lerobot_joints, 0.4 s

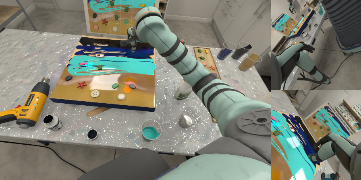R joints 43 39 -16 115 65 -121 84, 544 -230 248, 14 -2 -99, 98 -13 14, 15, tips 13 20 105, 13 58 106, 5 37 62. L joints -21 68 22 90 139 -99 -53, 270 518 101, -7 -3 -100, -41 91 0, 81, tips 13 16 100, 18 -95 101, 3 -95 102. Torso joints 256. Base. Head -25 50. Camera 118 -31 610, 49 -27 -83, -42 -91 5
{"right_j1.pos": 43.3, "right_j2.pos": 38.9, "right_j3.pos": -15.9, "right_j4.pos": 115.3, "right_j5.pos": 65.4, "right_j6.pos": -121.4, "right_j7.pos": 84.5, "right_grip.pos": 19, "right_thumb_x.pos": 12.7, "right_thumb_y.pos": 19.8, "right_thumb_z.pos": 104.8, "right_index_x.pos": 13.0, "right_index_y.pos": 58.3, "right_index_z.pos": 105.6, "right_middle_x.pos": 4.9, "right_middle_y.pos": 36.7, "right_middle_z.pos": 61.8, "left_j1.pos": -21.2, "left_j2.pos": 67.7, "left_j3.pos": 21.5, "left_j4.pos": 90.4, "left_j5.pos": 139.5, "left_j6.pos": -98.8, "left_j7.pos": -52.7, "left_grip.pos": 100, "left_thumb_x.pos": 13.1, "left_thumb_y.pos": 16.2, "left_thumb_z.pos": 100.1, "left_index_x.pos": 17.7, "left_index_y.pos": -95.1, "left_index_z.pos": 101.0, "left_middle_x.pos": 3.4, "left_middle_y.pos": -95.1, "left_middle_z.pos": 102.5, "t1.pos": 255.8, "forward.pos": 0.0, "left.pos": 0.0, "turn_left.pos": 0.0, "pan.pos": -24.9, "tilt.pos": 50.1}

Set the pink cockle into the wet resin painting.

{"right_j1.pos": 31.5, "right_j2.pos": 49.9, "right_j3.pos": -1.8, "right_j4.pos": 124.4, "right_j5.pos": 73.9, "right_j6.pos": -117.1, "right_j7.pos": 77.5, "right_grip.pos": 19, "right_thumb_x.pos": 12.5, "right_thumb_y.pos": 20.2, "right_thumb_z.pos": 104.8, "right_index_x.pos": 12.8, "right_index_y.pos": 58.3, "right_index_z.pos": 105.6, "right_middle_x.pos": 4.8, "right_middle_y.pos": 36.6, "right_middle_z.pos": 61.9, "left_j1.pos": -21.2, "left_j2.pos": 67.7, "left_j3.pos": 21.4, "left_j4.pos": 90.4, "left_j5.pos": 139.4, "left_j6.pos": -98.8, "left_j7.pos": -52.6, "left_grip.pos": 100, "left_thumb_x.pos": 12.8, "left_thumb_y.pos": 16.7, "left_thumb_z.pos": 99.8, "left_index_x.pos": 18.1, "left_index_y.pos": -95.0, "left_index_z.pos": 101.4, "left_middle_x.pos": 3.4, "left_middle_y.pos": -95.2, "left_middle_z.pos": 102.4, "t1.pos": 255.8, "forward.pos": 0.0, "left.pos": 0.2, "turn_left.pos": 0.0, "pan.pos": -24.8, "tilt.pos": 50.0}
